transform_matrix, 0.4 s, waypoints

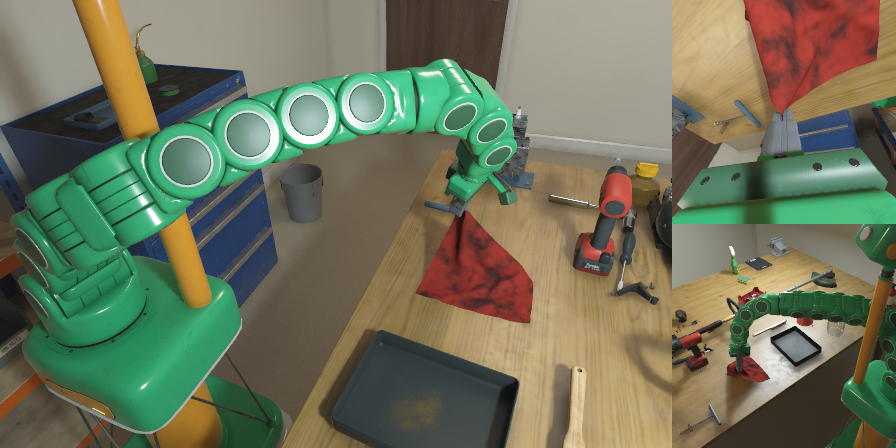R -456 558 906, -29 -20 -93, 91 -36 -20, 2. Camera 376 672 1460, -73 -36 -58, -41 91 -6
matrix: 0.298 0.909 -0.292 -0.456 0.910 -0.363 -0.203 0.558 -0.290 -0.205 -0.935 0.906; gripper: 0.002

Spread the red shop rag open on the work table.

matrix: 0.334 0.860 -0.385 -0.488 0.871 -0.438 -0.221 0.543 -0.359 -0.262 -0.896 0.871; gripper: 0.003
